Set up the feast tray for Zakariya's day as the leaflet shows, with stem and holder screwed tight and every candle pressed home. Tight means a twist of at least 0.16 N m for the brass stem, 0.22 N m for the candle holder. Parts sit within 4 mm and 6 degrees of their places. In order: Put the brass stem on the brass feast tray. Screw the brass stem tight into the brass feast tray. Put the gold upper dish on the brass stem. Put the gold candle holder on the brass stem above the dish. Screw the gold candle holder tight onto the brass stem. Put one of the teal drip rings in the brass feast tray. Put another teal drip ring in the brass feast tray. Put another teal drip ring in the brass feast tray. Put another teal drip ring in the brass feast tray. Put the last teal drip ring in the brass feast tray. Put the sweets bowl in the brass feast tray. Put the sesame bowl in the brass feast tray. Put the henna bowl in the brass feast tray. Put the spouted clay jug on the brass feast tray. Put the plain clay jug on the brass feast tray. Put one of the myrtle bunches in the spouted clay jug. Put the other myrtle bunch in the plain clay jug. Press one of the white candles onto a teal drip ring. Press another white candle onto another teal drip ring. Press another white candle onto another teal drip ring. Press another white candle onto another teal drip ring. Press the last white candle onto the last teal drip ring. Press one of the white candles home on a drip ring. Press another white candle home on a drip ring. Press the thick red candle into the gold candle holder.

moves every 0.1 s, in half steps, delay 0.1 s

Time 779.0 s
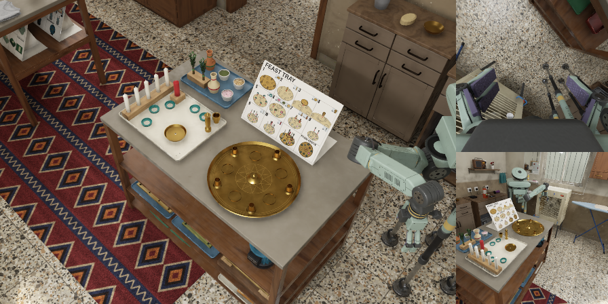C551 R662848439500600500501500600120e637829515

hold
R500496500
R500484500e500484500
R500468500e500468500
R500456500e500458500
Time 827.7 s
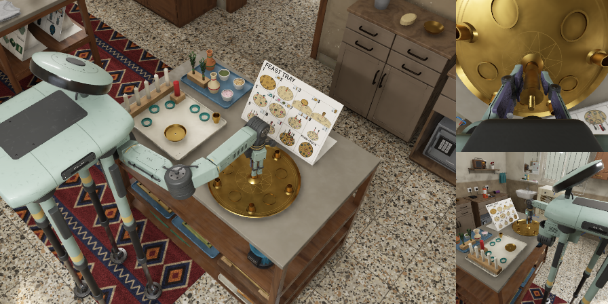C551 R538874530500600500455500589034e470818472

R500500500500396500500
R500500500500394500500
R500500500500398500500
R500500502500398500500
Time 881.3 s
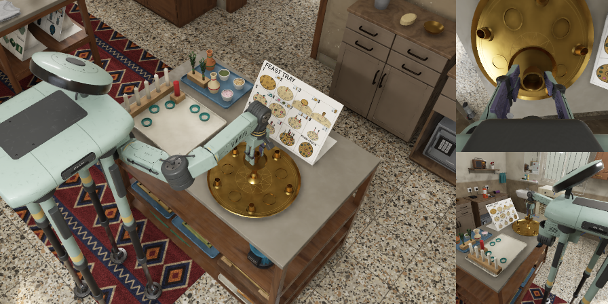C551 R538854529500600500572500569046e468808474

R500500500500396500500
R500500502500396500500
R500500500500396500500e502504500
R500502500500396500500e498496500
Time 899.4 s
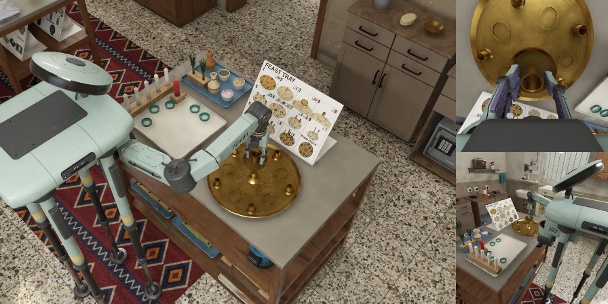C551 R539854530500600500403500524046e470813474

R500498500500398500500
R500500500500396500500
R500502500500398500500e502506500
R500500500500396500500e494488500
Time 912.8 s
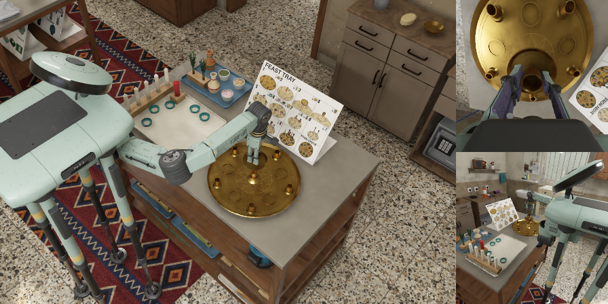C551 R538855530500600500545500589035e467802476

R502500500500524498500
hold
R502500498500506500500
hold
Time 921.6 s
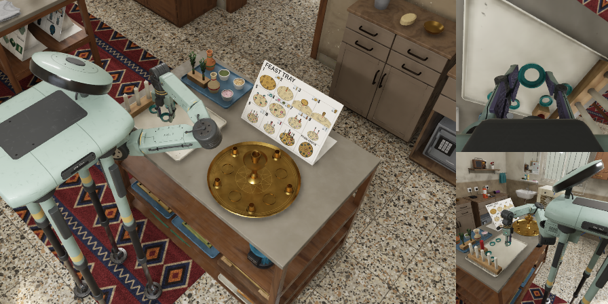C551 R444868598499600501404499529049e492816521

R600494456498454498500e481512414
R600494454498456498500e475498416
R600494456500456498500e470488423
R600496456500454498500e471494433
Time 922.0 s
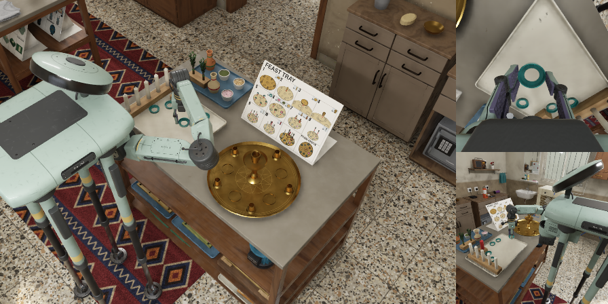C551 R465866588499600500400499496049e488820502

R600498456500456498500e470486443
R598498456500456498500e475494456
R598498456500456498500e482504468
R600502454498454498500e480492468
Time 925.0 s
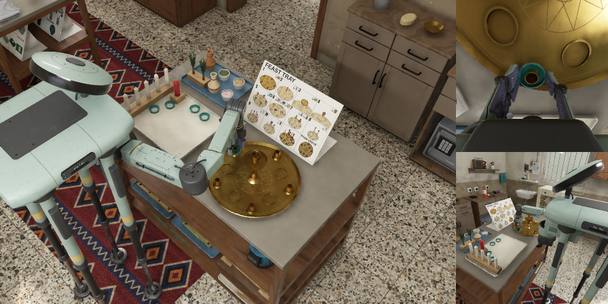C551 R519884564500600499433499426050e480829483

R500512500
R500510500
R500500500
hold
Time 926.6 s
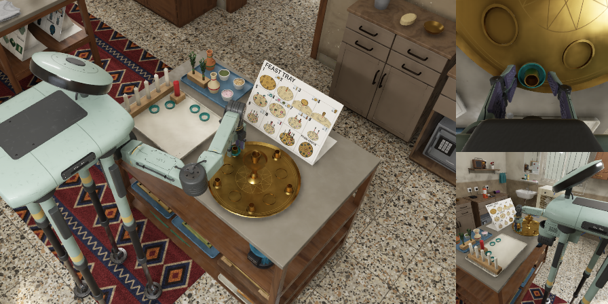C551 R519885564500600500433500426060e480830483

R486446521500512500500
R472456544500526500500
R454468569500544500500
R445482586500554500500
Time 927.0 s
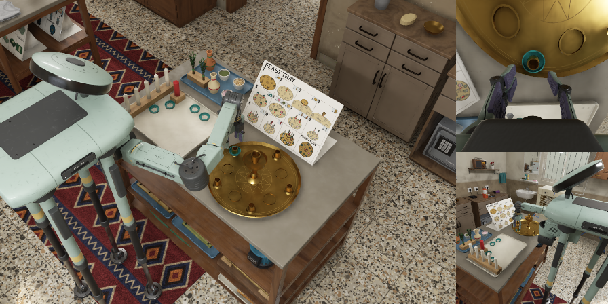C551 R516874569501600500426501433060e481824486

R440490594500558500500
R440496594500558502500
R440500592502558500500
R438504591502558500500
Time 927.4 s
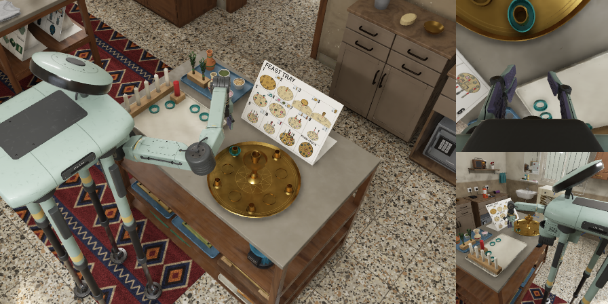C551 R503871588501600500405501468060e487818500

R440506592500558500500
R445512588500556502500
R447520584502552500500
R454530569502540500500
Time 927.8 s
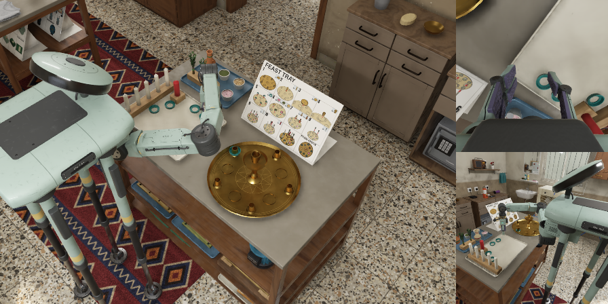C551 R491873608501600499401501511060e491813518

R468540548502522500500
R484540525502510500500
R495532508
R500516500
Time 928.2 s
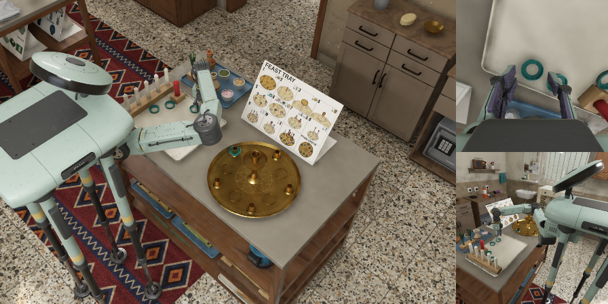C551 R483881619501600499405501531060e492815529

R500508498
R500502500
hold
hold
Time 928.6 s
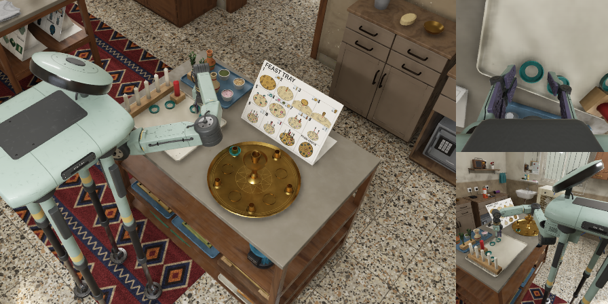C551 R483883619501600500405501531060e493816529

R500502500
R502512500
R502524500
R500526502
R500520500
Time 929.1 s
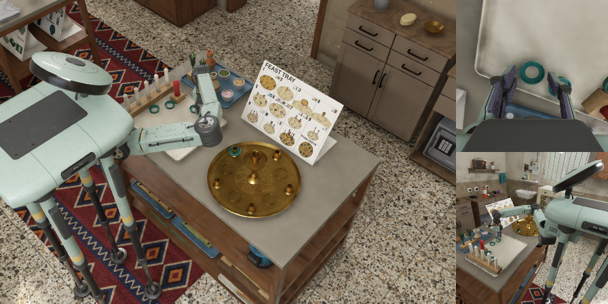C551 R484886619501600500405501531060e493817529

hold
hold
R500500500
hold
R500500500500500500481
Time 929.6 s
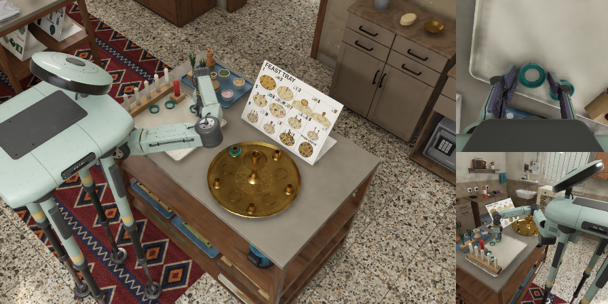C551 R484888619501600500405501531060e493819529

hold
hold
hold
hold
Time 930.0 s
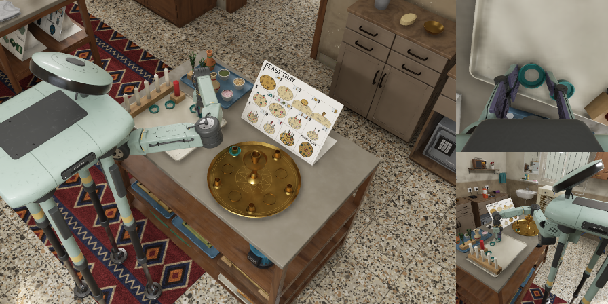C551 R484888619501600500405501531050e493819529

hold
R500498500
R500480500
R500460500
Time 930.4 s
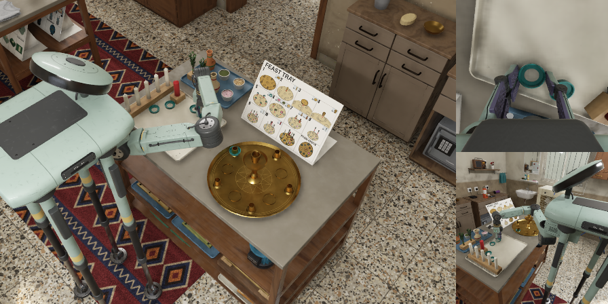C551 R484888619501600500405501531050e493818529

R508442495500496500500
R521434486500490502500
R545436467500480502500e495488463
R566450451500470500500
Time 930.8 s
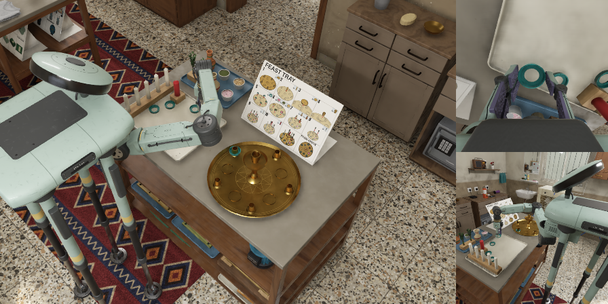C551 R487875617500600500403500526050e492813527

R579466440500462500500
R585476437498460500500
R585484439498460500500
R585488439500458498500
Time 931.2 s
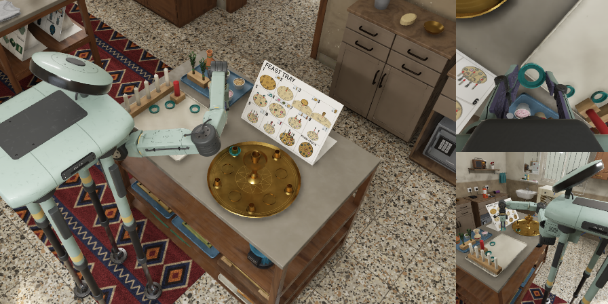C551 R504868604500600500400500498050e491814516

R587490437500458498500
R590492435498458498500
R588494435498458500500
R585494437500458500500
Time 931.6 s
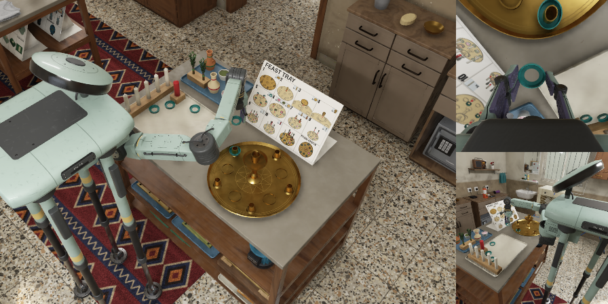C551 R522866590500600500405500467050e489816508

R587496437500460498500
R587498437500460498500
R587500437498458498500
R585502439498458498500
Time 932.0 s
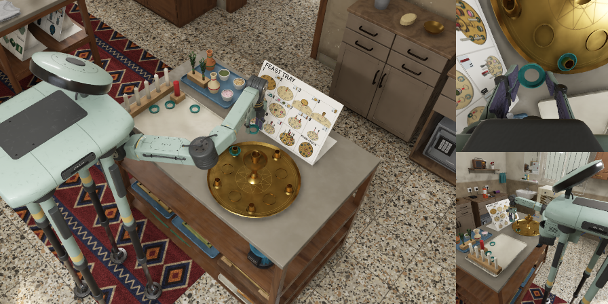C551 R541865576499600501420500440050e489819504

R583504438500460498500
R581510440500462498500
R570520447498470498500
R555528462498480498500
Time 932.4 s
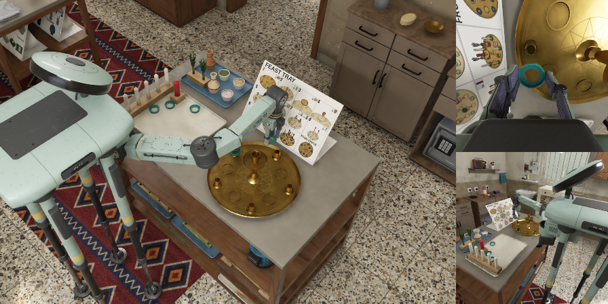C551 R559867563499600501440500420050e490820506

R534540479500488496500
R513548493
R504540500
R500526500
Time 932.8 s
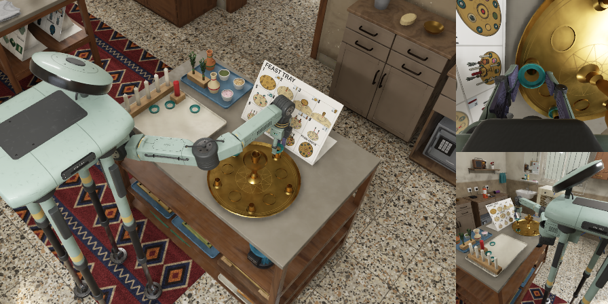C551 R565875559500600500446500416050e491824508

R500514502
hold
hold
hold
hold
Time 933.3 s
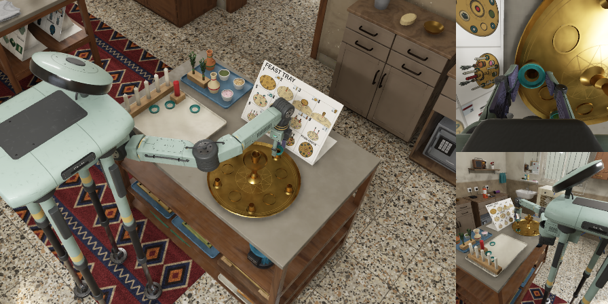C551 R565878559500600501446501416050e491826507

R500502500
R500506498
R500510498
R500512500
R500512500
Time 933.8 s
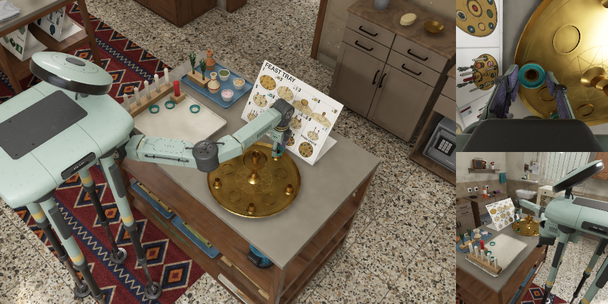C551 R565879559500600501446501416050e491827507

R500512500
R500512500
R500510500
R500510500
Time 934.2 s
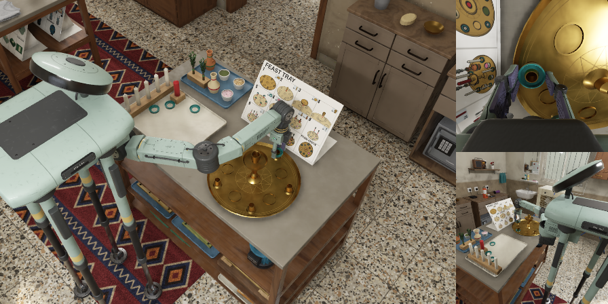C551 R565882559500600501446501416050e491828507

R500512500
R500512500
R500512500
R500510500
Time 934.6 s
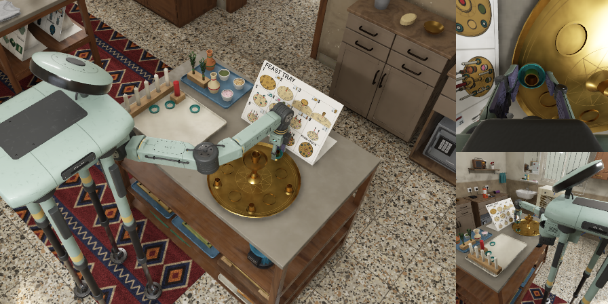C551 R565884559500600501446501416050e491829507

R500510500
hold
R500500500
hold
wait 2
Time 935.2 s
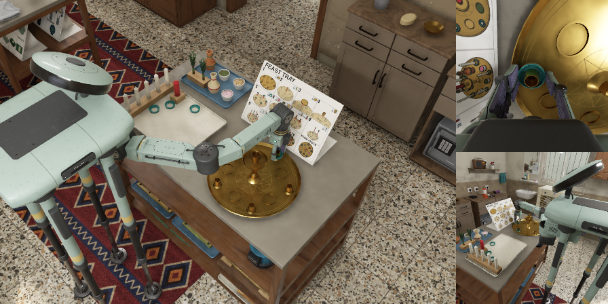C551 R565885559500600501446501416050e491830507

hold
hold
R500500500500500500514
R500500500500500500510
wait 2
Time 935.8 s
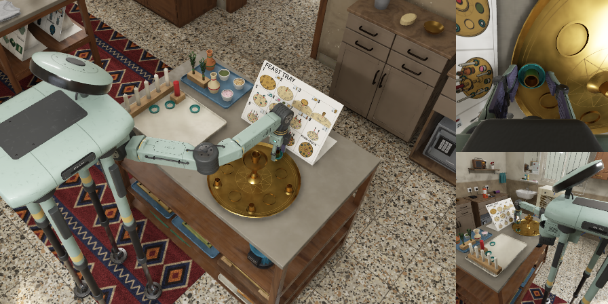C551 R565885559500600501446501416057e491830506

R500498500
R500484500498500502500
R498464502
R489446509498496500500
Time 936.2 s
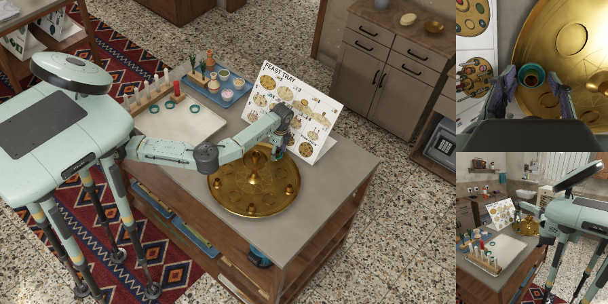C551 R565884559500600500446500416060e491829507

R476440518500490500500
R453448536500480500500
R434460551500472500500
R421472562500466502500
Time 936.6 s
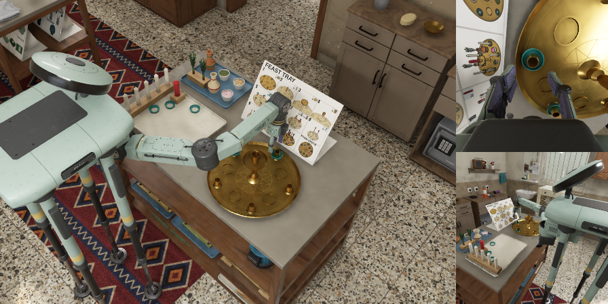C551 R559873563500600500453500412060e490823506

R416482566500464502500
R416490567500464500500
R414494567500464502500
R414496567500462502500
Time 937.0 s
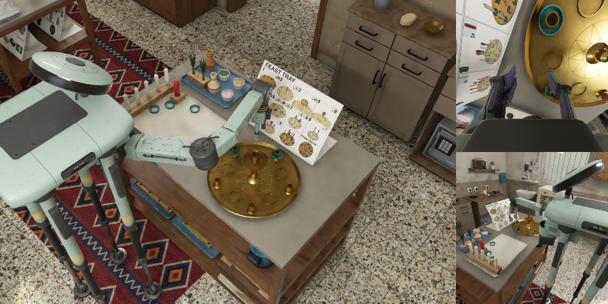C551 R542868577501600499476499403060e489821505

R416496567502462502500
R416498566502464502500
R414500567500464502500
R414502565500464502500
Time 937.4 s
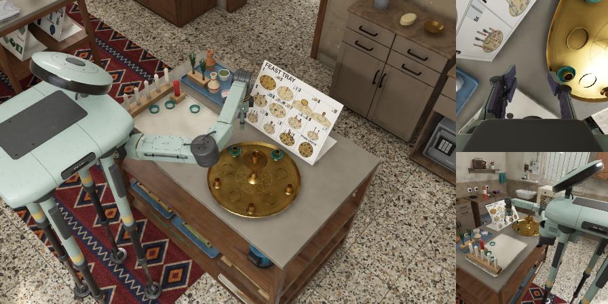C551 R524867591501600500504500400060e490820508

R416502566500464502500
R414504567500464500500
R416504566500464500500
R416506566502464502500
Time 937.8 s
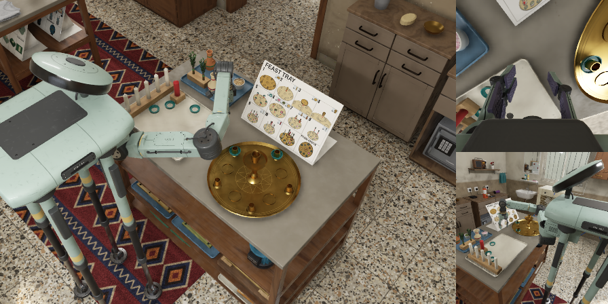C551 R506868605501600499531499405060e492820517

R416508566502464502500
R414514567500464502500
R416518566500464500500
R423526560500466500500
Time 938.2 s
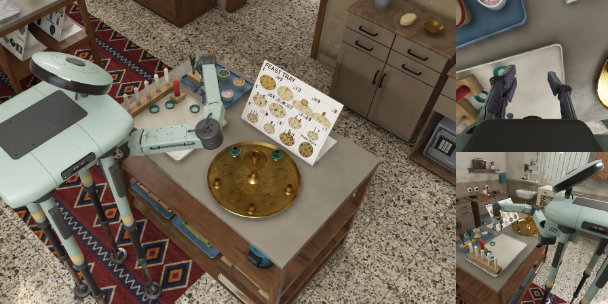C551 R488869619501600499555499416060e493820530

R432534553500472500500
R451542538502484502500
R468548525
R487540509
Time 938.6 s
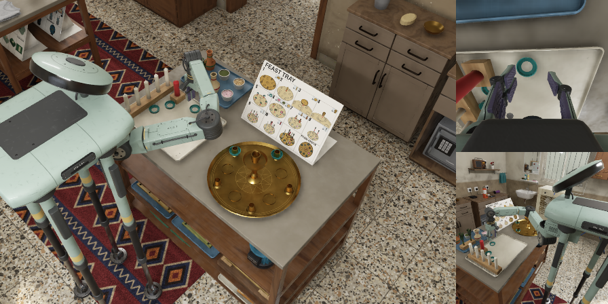C551 R473877631501600499571499429060e493823544

R498526502
R500514500
hold
hold
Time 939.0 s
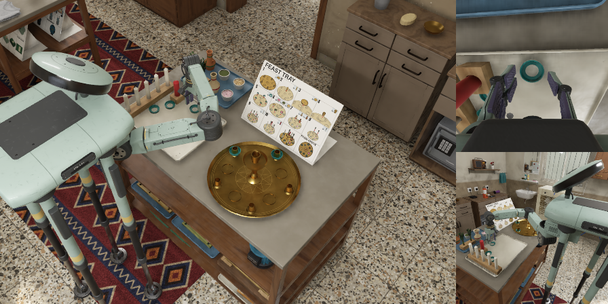C551 R472883632500600500571500429060e493826545

hold
R500512500
R500524498
R500526498
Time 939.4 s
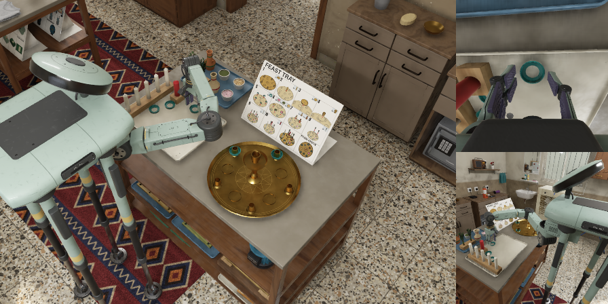C551 R471885632500600500571500429060e493827545

R502520500
R502510500
R500504500
hold
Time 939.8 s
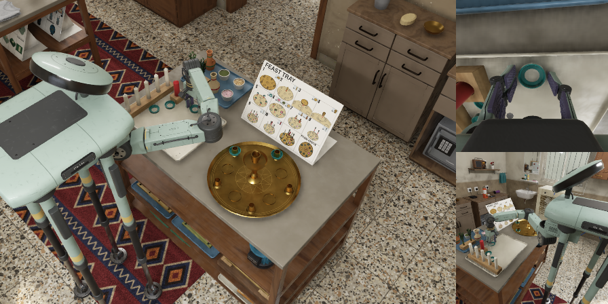C551 R472888632500600500571500429060e494829545

R500500500
R500500500500500500481
hold
hold
hold
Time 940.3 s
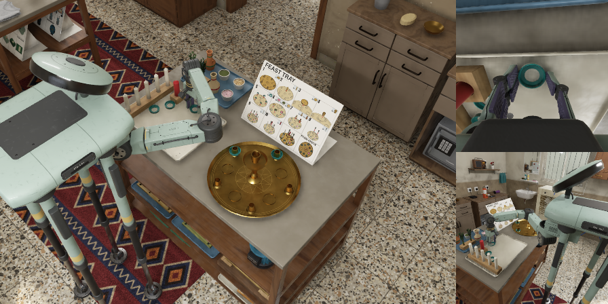C551 R472888632500600500571500429050e494829545

hold
hold
R500496500
R500480500
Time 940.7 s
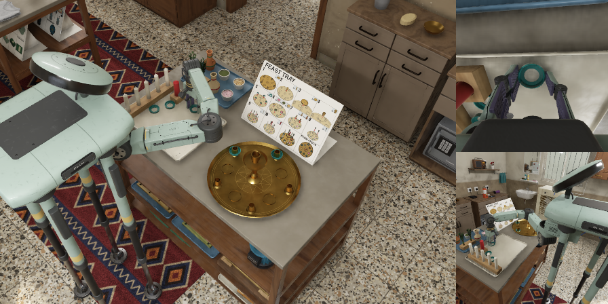C551 R471888632500600500571500429050e494829544

R502460498e498484502
R503442488e499476492
R506434474500504500500e500472476
R514436445500508500500
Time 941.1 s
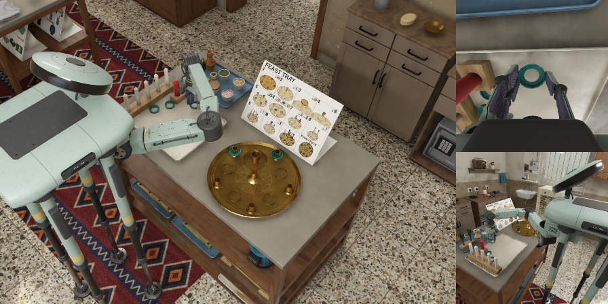C551 R472879630500600500570500429049e493826544

R521450419500510500500
R526462404498512500500
R526472402498512502500
R526480398498512502500
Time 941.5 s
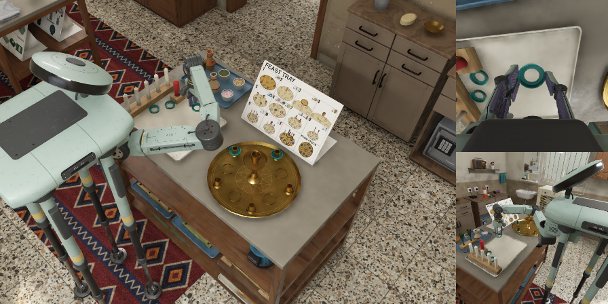C551 R477869613501600500565500424049e494821528

R526484396498514500500e477482390
R529486394498514500500e465468389
R527486394498514502500e459478390
R527488394500514502500
